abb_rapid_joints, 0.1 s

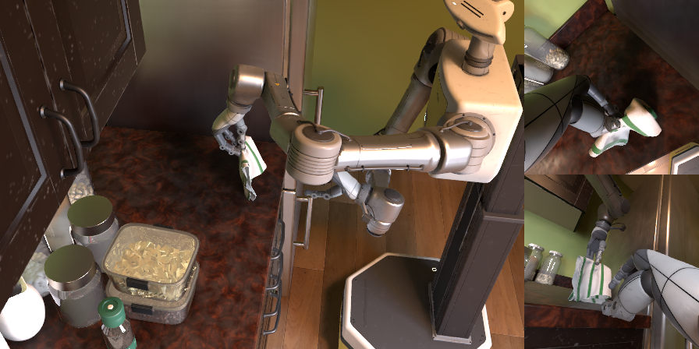R joints 23 -5 -80 92 -81 -102 98, 448 125 962, 90 -4 -43, 38 -37 85, 15, tips 15 29 134, 16 73 136, 7 47 80, -11 43 71. L joints 94 51 -84 106 86 -76 75, 645 99 1061, -37 0 -93, -93 1 37, 0, tips 17 -44 134, 27 -57 136, 4 -54 135, -11 -51 131. Torso joints 732. Camera 415 1296 2099, 10 -72 -69, -99 -14 1
T_ROB_R: MoveAbsJ [22.6,-5.1,-80.0,91.5,-81.4,-102.4,98.0], vmax, fine, tool0;
T_ROB_R: g_MoveTo 15.0;
T_ROB_R: Set_thumb [15.0,28.8,134.4];
T_ROB_R: Set_index [16.4,73.1,135.6];
T_ROB_R: Set_middle [6.8,46.8,80.2];
T_ROB_R: Set_ring [-10.8,43.4,71.0];
T_ROB_L: MoveAbsJ [94.3,50.7,-84.1,105.6,85.8,-76.1,75.3], vmax, fine, tool0;
T_ROB_L: g_MoveTo 0.0;
T_ROB_L: Set_thumb [17.4,-43.9,134.3];
T_ROB_L: Set_index [26.5,-56.5,136.4];
T_ROB_L: Set_middle [4.4,-53.6,135.1];
T_ROB_L: Set_ring [-11.1,-51.2,131.1];
Set_torso [732.2];

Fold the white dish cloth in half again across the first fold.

T_ROB_R: g_MoveTo 15.3;
T_ROB_R: Set_thumb [15.3,28.8,134.5];
T_ROB_R: Set_index [16.3,72.8,135.6];
T_ROB_R: Set_middle [6.7,46.5,80.3];
T_ROB_R: Set_ring [-10.9,43.4,71.1];
T_ROB_L: MoveAbsJ [94.1,50.3,-84.2,105.0,85.6,-76.0,75.1], vmax, fine, tool0;
T_ROB_L: Set_thumb [23.4,-88.7,107.4];
T_ROB_L: Set_index [18.4,-29.8,122.1];
T_ROB_L: Set_middle [5.1,-41.2,127.7];
T_ROB_L: Set_ring [-11.1,-51.3,131.0];
